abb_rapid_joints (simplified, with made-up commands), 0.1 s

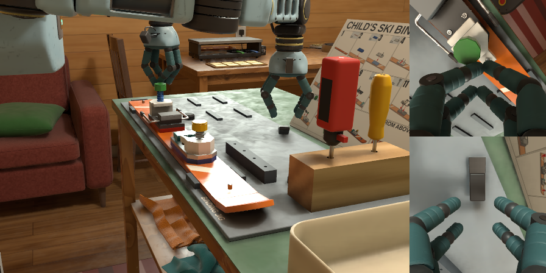R joints 83 10 -87 52 -98 87 -111, 592 -100 895, 0 0 -100, 89 -45 0, 38, tips 19 -27 131, 19 27 131, -19 27 131, -19 -27 131. L joints 77 53 -79 128 -96 94 -150, 369 133 938, 0 0 -100, -73 69 0, 0, tips 19 13 131, 19 -1 126, -19 -7 132, -19 6 132. Torso joints 680. Base. Camera 89 -955 1140, 32 90 -30, 94 -34 0
T_ROB_R: MoveAbsJ [82.9,10.4,-87.1,51.9,-97.6,87.4,-111.5], v10, fine, tool0;
T_ROB_R: g_MoveTo 38.0;
T_ROB_R: Set_thumb [18.6,-27.3,130.6];
T_ROB_R: Set_index [18.6,26.9,130.9];
T_ROB_R: Set_middle [-18.6,27.1,130.9];
T_ROB_R: Set_ring [-18.6,-27.2,131.2];
T_ROB_L: MoveAbsJ [77.1,53.3,-79.5,128.1,-96.0,93.6,-149.5], v10, fine, tool0;
T_ROB_L: g_MoveTo 0.0;
T_ROB_L: Set_thumb [18.5,13.0,131.4];
T_ROB_L: Set_index [18.6,-0.5,126.4];
T_ROB_L: Set_middle [-18.6,-7.3,132.1];
T_ROB_L: Set_ring [-18.6,6.2,131.7];
Set_torso [679.7];
Set_base [0.0,0.0,0.0];

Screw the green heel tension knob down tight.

T_ROB_R: MoveAbsJ [82.9,10.7,-87.0,52.2,-97.6,87.5,-111.4], v20, fine, tool0;
T_ROB_R: Set_index [18.6,26.9,130.8];
T_ROB_R: Set_middle [-18.6,27.2,130.9];
T_ROB_R: Set_ring [-18.6,-26.6,131.1];
T_ROB_L: MoveAbsJ [76.9,53.0,-79.7,128.2,-96.3,93.5,-149.0], v20, fine, tool0;
T_ROB_L: Set_thumb [18.5,7.0,131.4];
T_ROB_L: Set_index [18.6,-4.5,131.4];
T_ROB_L: Set_middle [-18.6,-4.3,131.2];
T_ROB_L: Set_ring [-18.6,3.8,130.6];
Set_base [0.0,0.1,0.0];
